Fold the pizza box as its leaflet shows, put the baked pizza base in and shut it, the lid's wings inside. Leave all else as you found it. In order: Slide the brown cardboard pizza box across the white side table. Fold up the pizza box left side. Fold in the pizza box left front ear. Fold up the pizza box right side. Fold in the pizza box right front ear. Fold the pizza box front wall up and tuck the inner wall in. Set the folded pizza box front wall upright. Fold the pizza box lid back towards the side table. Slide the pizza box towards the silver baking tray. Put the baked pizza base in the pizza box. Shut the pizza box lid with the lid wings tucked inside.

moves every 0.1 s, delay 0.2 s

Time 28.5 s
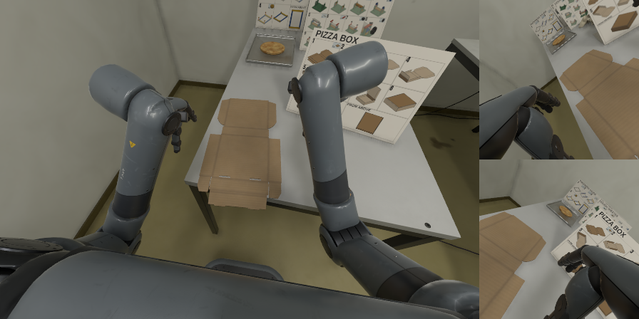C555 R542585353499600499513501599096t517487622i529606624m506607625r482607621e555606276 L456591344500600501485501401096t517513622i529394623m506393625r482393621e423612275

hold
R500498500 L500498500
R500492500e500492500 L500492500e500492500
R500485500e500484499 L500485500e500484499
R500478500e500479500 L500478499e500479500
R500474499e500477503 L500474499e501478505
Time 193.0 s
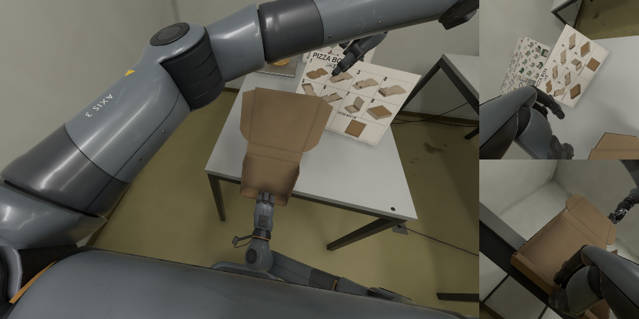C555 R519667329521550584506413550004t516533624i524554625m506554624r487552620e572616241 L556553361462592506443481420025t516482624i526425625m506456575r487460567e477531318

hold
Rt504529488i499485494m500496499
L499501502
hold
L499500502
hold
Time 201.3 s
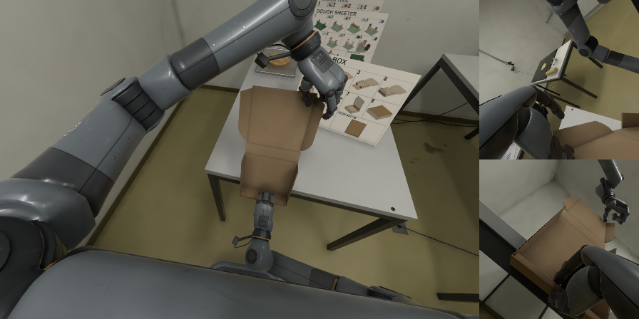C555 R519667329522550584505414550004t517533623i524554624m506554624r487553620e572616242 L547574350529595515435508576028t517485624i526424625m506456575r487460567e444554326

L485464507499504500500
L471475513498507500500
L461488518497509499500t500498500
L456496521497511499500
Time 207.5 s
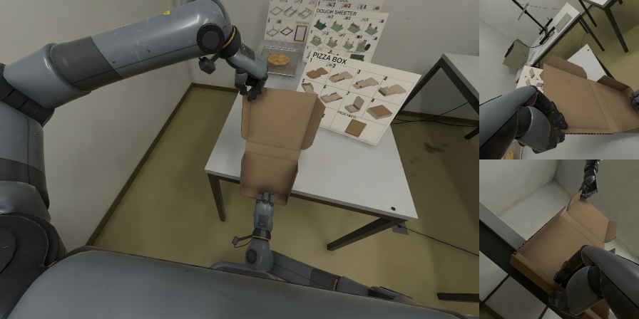C555 R519666329521550584505414550004t517534623i524555625m506555625r487554620e573616242 L501574364490597523401494484000t513457622i524447624m506455563r486457556e403541315

L505500499515465498500
L505500500514468498500
L504500500509479498500t512476489
hold
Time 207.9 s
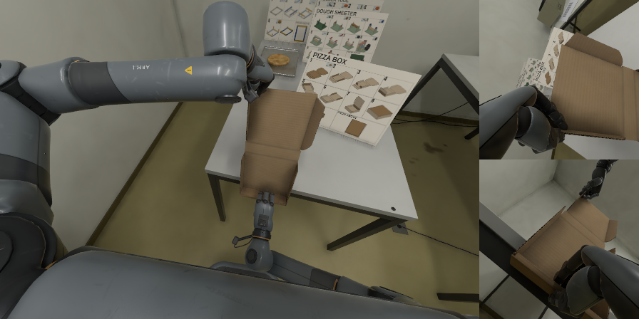C555 R519666329521550584505414550004t517534623i524555625m506555625r487554620e573616242 L503574362476591533423503436000t512457622i524449623m506455563r486457556e407542317

hold
L499500501t514476488
R501501503498500501500 L500500502
R501497501489501503500 L501502508
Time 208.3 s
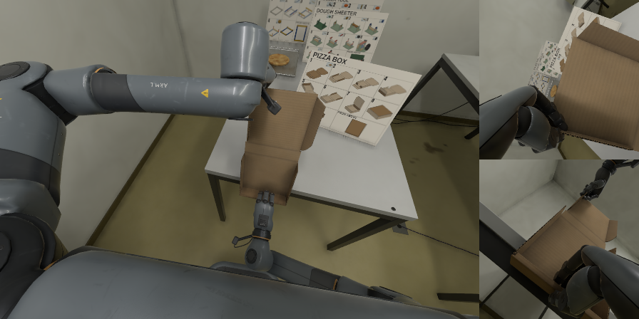C555 R519666329521550584505413550004t517534623i524555625m506555625r487554620e573616242 L503574362473589535436510424000t512457622i524450623m506455563r486457556e411544320

R501493499480501505500 L503504514500499502500
R500490498477500506500 L504507516501499501500
R500490498477500506500 L504509516504499500500
R500489499477500506500 L504513514505499500500
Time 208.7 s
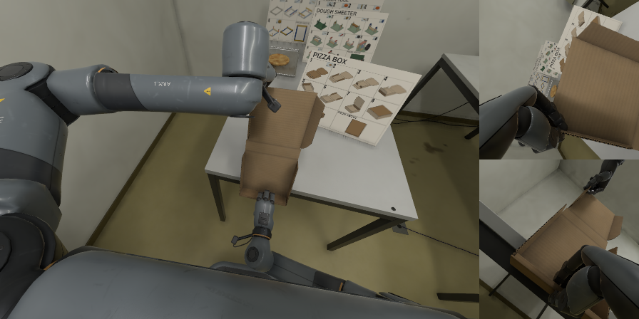C555 R519665328520562576509422562005t517534623i524555625m506556625r487554621e577615238 L504574365472589535435510424000t512457622i524450623m506455563r486457556e412544320

R500488500478500506500 L503516513506500500500
R500488500481500505500e502497494 L503518511506500500500t515476488
R500488501484500504500 L503520510506499499500
R500488502486500503500 L503522508506499499500
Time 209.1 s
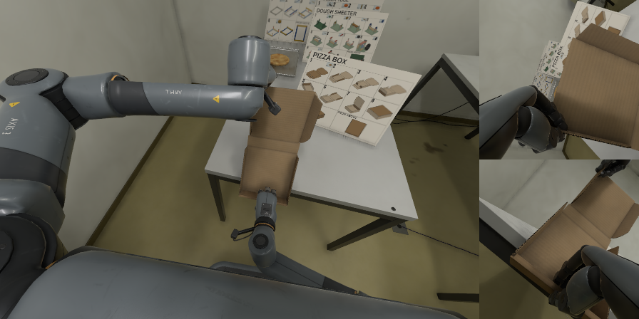C555 R518661326513584552515446583005t517534624i524555625m506556625r487554621e581613231 L506579371473587541436516425000t513457622i524450623m506455563r486457556e414547320

R500488503487500503500 L503525506506500500500
R501488504487500503500 L502526504505500500500
R501488505487501503500t505530486m500495497r500497499 L502526502505501499500e500512498
R501488505487501503500 L500527501503508502500e493506496
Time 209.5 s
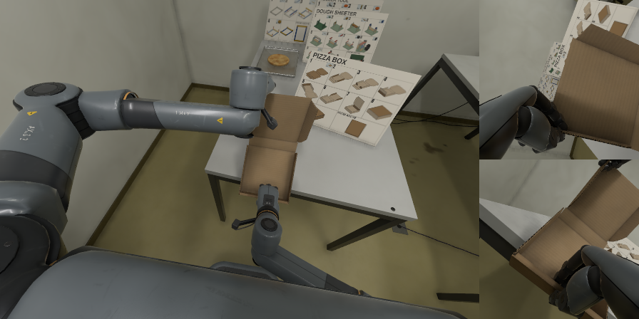C555 R518657325508594533517466593004t517535623i524555625m506556625r487555621e581613230 L507588375475584549436524427000t513457622i524450623m506455563r486457556e414553320

R502488506487500503500 L498528500501515506500e487502493
R502489507487500503500 L496528498499519507500t515475487
R501490507488500503500t505527487i499484493m500493497r500495498 L495527494500520506500
R500493504492500502500 L492522479503520506500
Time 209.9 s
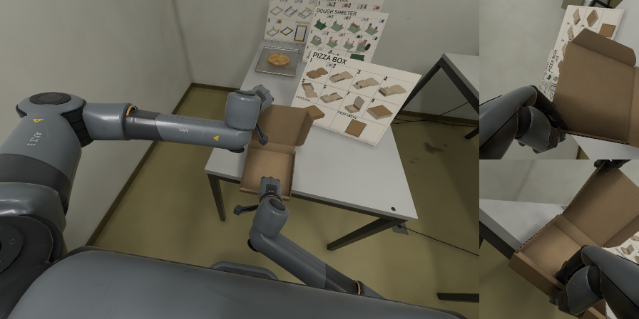C555 R519652326503599515518485597004t517536623i524556625m506557625r487556621e579614233 L507600376479581555427525436000t514458622i524450623m506455563r486457556e411557318

L489514464507519505500
L487515458509519505500
L487518461509518505500e474503479
L492514476505511504500
